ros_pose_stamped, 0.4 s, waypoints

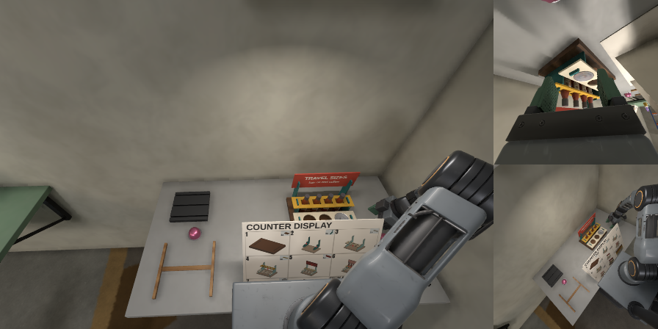R 396 -314 902, 20 34 -92, -86 51 0, 66. Base. Camera 19 164 1620, 68 -2 -73, -3 -100 0
pose: {position: {x: 0.3956, y: -0.3144, z: 0.9025}, orientation: {x: -0.483, y: 0.852, z: 0.100, w: 0.176}}
gripper: {position: 0.0663}
base: {forward: 0.0000, left: 0.0000, turn_left: 0.000}

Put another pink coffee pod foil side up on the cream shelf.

pose: {position: {x: 0.3718, y: -0.3771, z: 0.8804}, orientation: {x: -0.296, y: 0.881, z: 0.119, w: 0.349}}
base: {forward: -0.0001, left: 0.0000, turn_left: 0.000}
